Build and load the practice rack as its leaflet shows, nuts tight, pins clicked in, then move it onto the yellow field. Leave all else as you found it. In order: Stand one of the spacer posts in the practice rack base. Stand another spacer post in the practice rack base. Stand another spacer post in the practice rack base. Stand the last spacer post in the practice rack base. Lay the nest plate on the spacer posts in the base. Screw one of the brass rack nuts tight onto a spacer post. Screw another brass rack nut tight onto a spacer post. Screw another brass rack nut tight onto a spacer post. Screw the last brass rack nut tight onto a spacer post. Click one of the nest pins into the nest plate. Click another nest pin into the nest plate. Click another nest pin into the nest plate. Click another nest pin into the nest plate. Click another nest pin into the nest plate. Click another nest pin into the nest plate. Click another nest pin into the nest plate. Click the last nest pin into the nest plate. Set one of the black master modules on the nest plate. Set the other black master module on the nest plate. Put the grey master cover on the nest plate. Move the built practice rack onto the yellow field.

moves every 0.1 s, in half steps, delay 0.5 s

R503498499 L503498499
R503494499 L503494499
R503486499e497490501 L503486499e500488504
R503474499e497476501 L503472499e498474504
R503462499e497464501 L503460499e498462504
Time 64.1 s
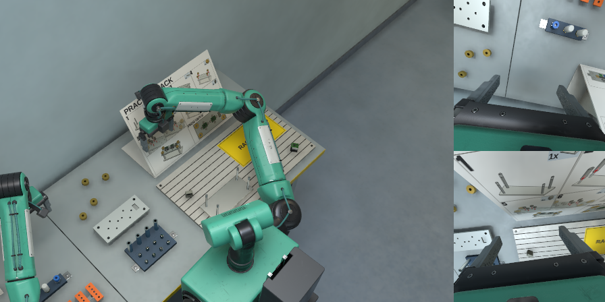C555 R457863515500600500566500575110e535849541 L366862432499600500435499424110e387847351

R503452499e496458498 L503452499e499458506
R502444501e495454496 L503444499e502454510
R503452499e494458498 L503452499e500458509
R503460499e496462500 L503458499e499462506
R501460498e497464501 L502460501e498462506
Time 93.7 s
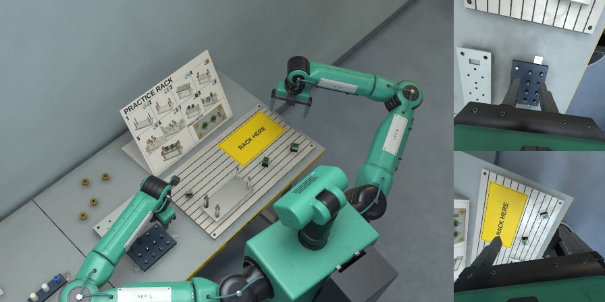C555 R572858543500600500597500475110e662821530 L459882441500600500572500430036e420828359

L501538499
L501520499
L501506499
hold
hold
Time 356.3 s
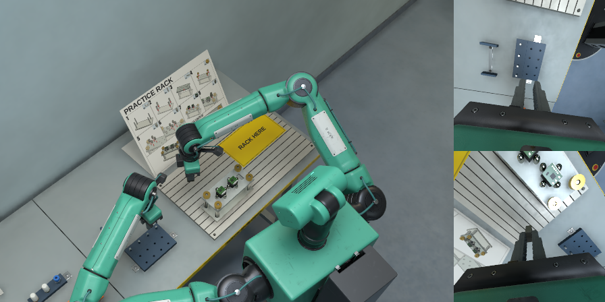C555 R487870483500600500516500401011e570797515 L453861431500600500572500430016e421832348

R598518517500562500500e582478505
R586534516500554500500
R556542510499534499500
R524544503500514497500
R507528501
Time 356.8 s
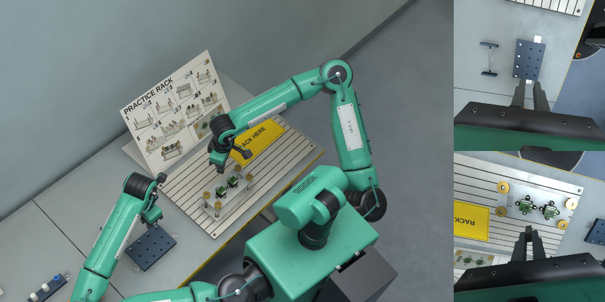C555 R513866488500600500458500409011e594785519 L454861432500600500572500430016e421832348

hold
hold
hold
R504502498490500505500
R504506498479500508500
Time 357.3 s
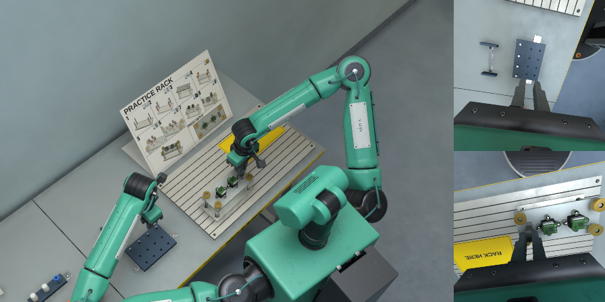C555 R529876491501600500430501428011e608783521 L454861432500600500572500430016e421832348

R506506500475500510500
R506506503476500508500
R504504501485500505500
R503504500496500502500
R500502500503500500500
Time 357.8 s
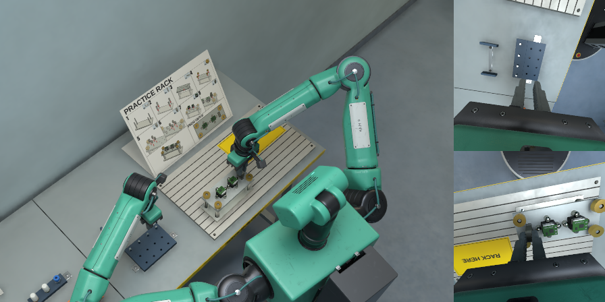C555 R529876491499600495430496428011e609785522 L453861431500600500572500430016e421832348

R500502503507500498500
R501502501511500497500
R503500500515500495500
R501502499518500495500
R501502499518500495500
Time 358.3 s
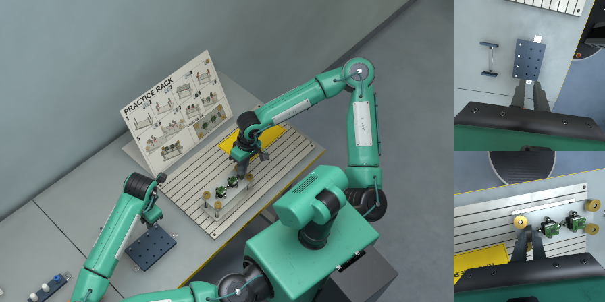C555 R529878491494598482431483430011e616793528 L454861432500600500572500430016e421832348

R501504499515500495500
R501502499510500498500e478482483
R503502497504500498500
R504502498
hold
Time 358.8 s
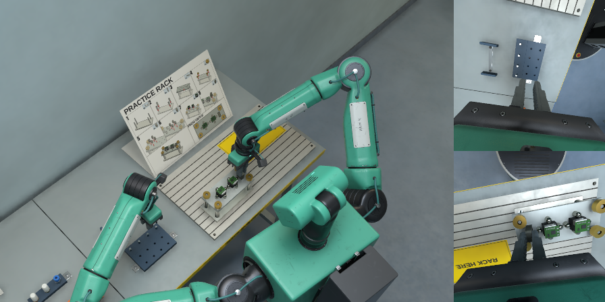C555 R529879491498600494431494428011e611788525 L454861431500600500572500430016e421832348

R503500500
hold
hold
R503500500500500500514
R503500500500500500505
hold
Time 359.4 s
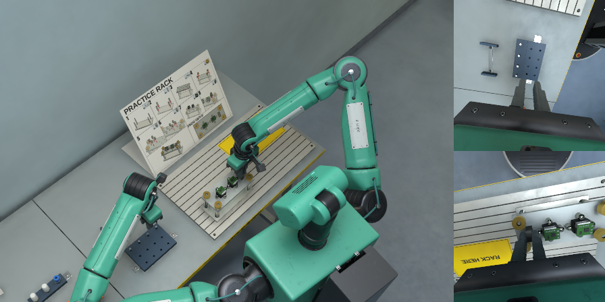C555 R529879491500600500431500428011e606784521 L454861432500600500572500430016e421832348

hold
R503488497
R501468499501498501500
R497462494500480503540
R492476488499452501540
R488492484500432500540
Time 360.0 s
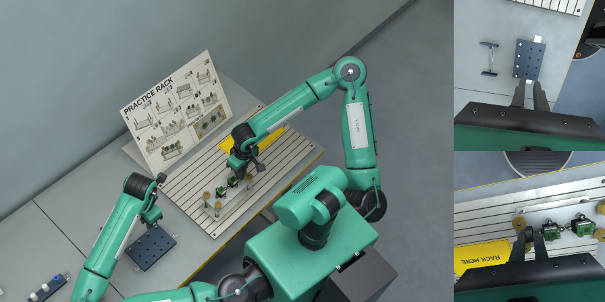C555 R529880491501600500431500428016e606784521 L454861432500600500572500430016e421832348

R484498482500426500540e475524512
R482500481500426500540e474522511
R484500480500424500524e474524511
R485500481500424500500
R486498482499426501500
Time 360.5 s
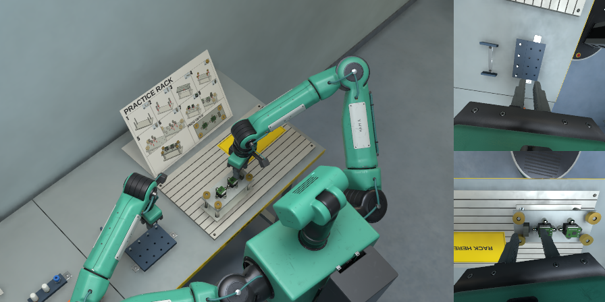C555 R527874489500600500450500414052e607784522 L454861431500600500572500430016e421832348

R485498481499426501500
R485500481500426500500e473524508
R486500482500436500500e476518505
R491500486500452500500e480516504
R497500492499470501500e490514505
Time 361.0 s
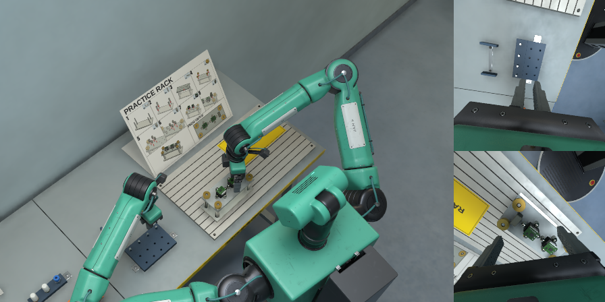C555 R522874484500600500519500402104e601791525 L454861431500600500572500430016e421832348

R500498497499486501500
R503498500
hold
hold
hold
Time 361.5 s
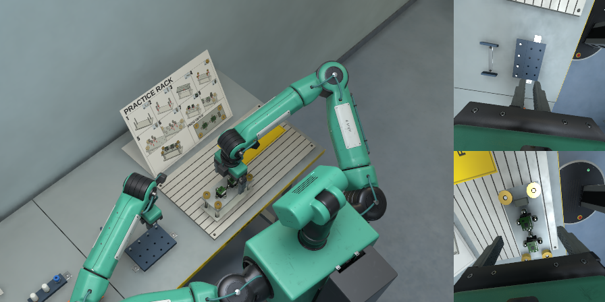C555 R518874480500600500569500428104e595796526 L453861431500600500572500430016e421832348

R503514500
R501532501
R501546501
R501552501
R503548500
R504536498
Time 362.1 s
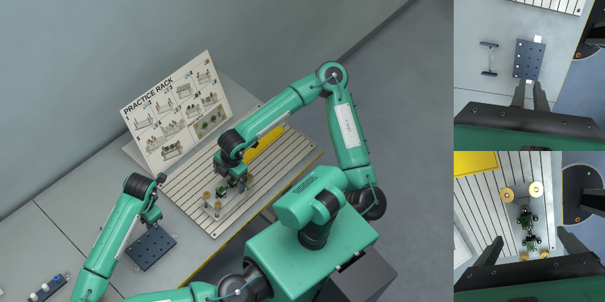C555 R518874480500600500572500430104e594797527 L454861431500600500572500430016e421832348

R504518498
hold
hold
hold
R501498501501502501462
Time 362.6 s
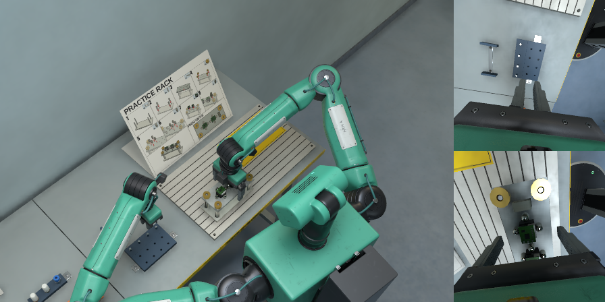C555 R518887480500600500572500430104e591803529 L453861432500600500572500430016e421832348

Re497492494
R501498499500500500500
hold
hold
hold
R501492499
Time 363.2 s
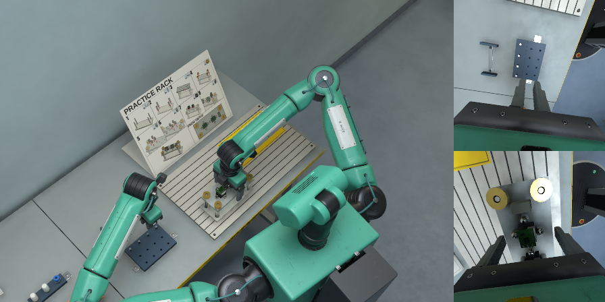C555 R518888480500600500571500430083e591804529 L454861432500600500572500430016e421832348

R501482499
R505466507
R509450522
R519456544
R528464567
R533478579
R533486582e562514516
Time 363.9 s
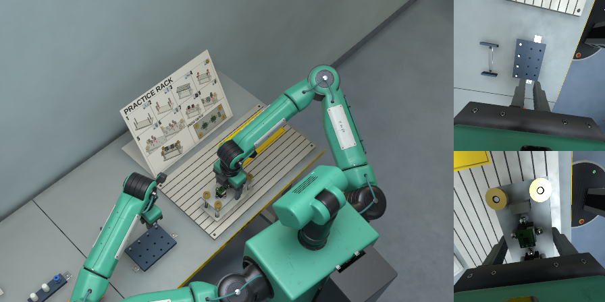C555 R518888480500600500571500430080e590803528 L453861432500600500572500430016e421832348

R532492581e559514513
R532490581e556514510
R532488581e551516509
R533488582e550516508
R533490582e547516505
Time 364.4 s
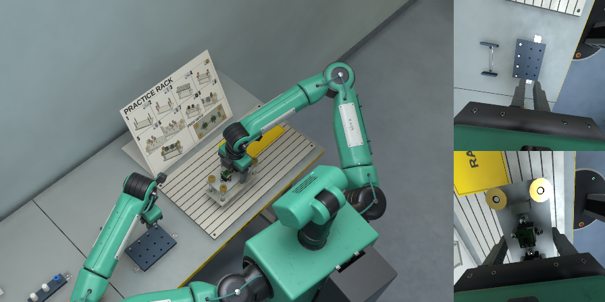C555 R523881494500600500572500430080e604803532 L454861432500600500572500430016e421832348

R532490581e543516504
R532488581e538516503
R532488581e534512501
R530490579e528514502
R530492579e524518503
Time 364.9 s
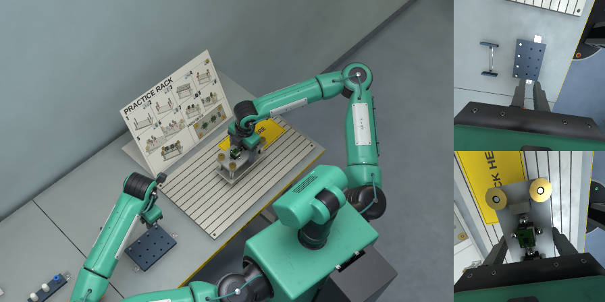C555 R531881517500600500572499430080e620807535 L454861432500600500572500430016e421832348

R524504560e516516504
R513520528e502514504
R504524504e496514504
R500514497e492508503
R498504496e493502502
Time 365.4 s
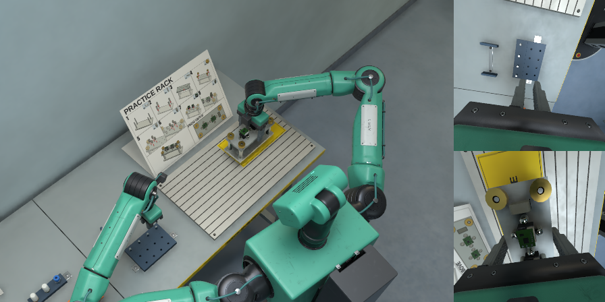C555 R540881539500600499572499430080e631812536 L454861432500600500572500430016e421832348

R501500496e493502502
R501498496e493502502
Re493502502
hold
R503498497
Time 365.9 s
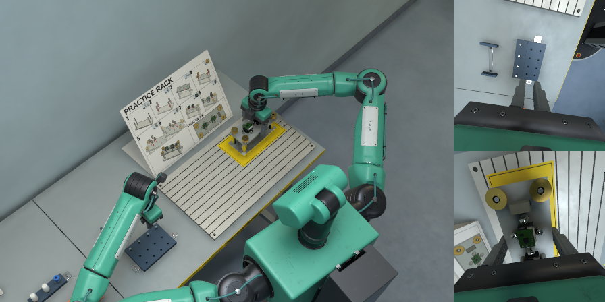C555 R543888548500600500571499430080e634816537 L454861432500600500572500430016e421832348

R503498497500500500500
R501490499
hold
hold
hold
R503488497
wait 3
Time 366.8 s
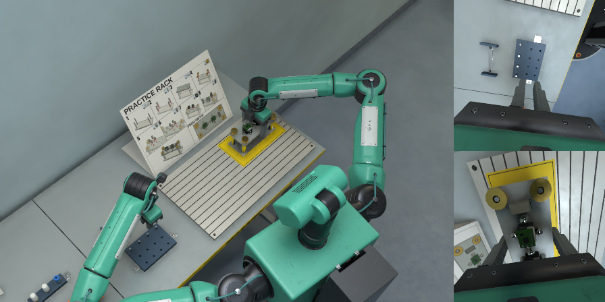C555 R543889548500600500571500430080e634817537 L454861432500600500572500430016e421832348

R500498497500500500520
hold
R501498499
hold
R503498500
R503484497
R503462497
R507434498
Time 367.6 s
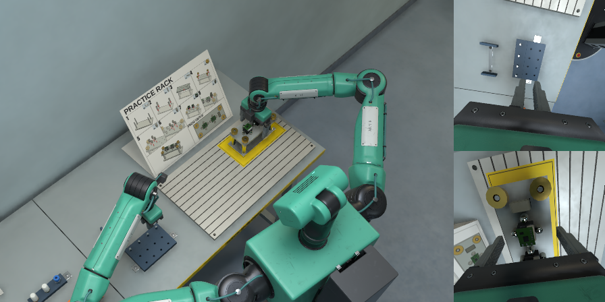C555 R543888548500600500571500430100e634816537 L454861431500600500572500430016e421832348

R518416498
R544418497e540472483
R569432495
R582440493
R580446495
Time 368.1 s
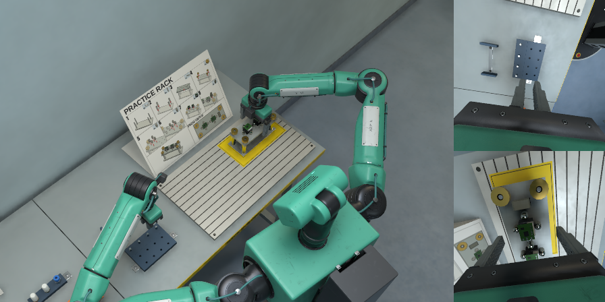C555 R543883548500600500571500430100e634815537 L454861432500600500572500430016e421832348

R565458494
R544472497
R523486499
R507496498
hold
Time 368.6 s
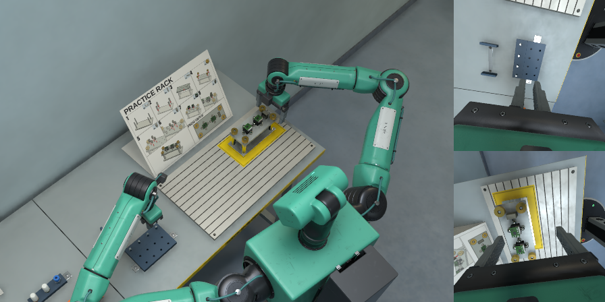C555 R558863547499600500571501430100e648810532 L454861432500600500572500430016e421832348

hold
hold
hold
R500498497
hold
hold
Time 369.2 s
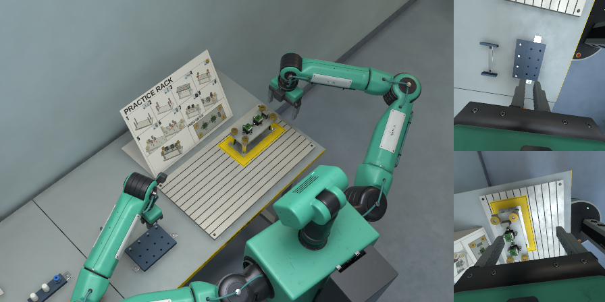C555 R566859546500600500571500430100e657811529 L454861432500600500572500430016e421832348

hold
hold
hold
hold
hold
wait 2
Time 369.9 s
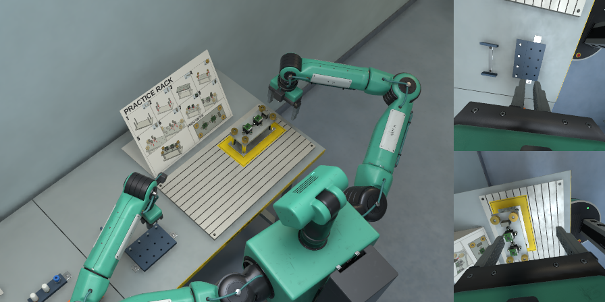C555 R566859546500600500571500430100e657811529 L454861432500600500572500430016e421832348

hold
hold
hold
hold
hold
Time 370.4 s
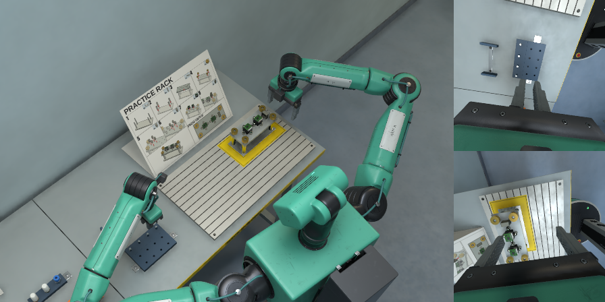C555 R566859546500600500571500430100e657811529 L454861432500600500572500430016e421832348

done
